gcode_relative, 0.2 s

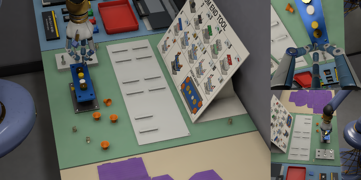R 421 129 123, -1 1 -100, -62 78 1, 17, tips 0 -16 147, 14 8 147, -14 8 146. Base. Camera 231 -1067 1092, 22 69 -69, 95 -30 0

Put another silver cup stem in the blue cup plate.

G91 G1 X-7.8 Y13.8 Z13.5 A0.0 B0.0 C-0.8 S19.5
M100 (thumb) 0.0 -0.9 0.0
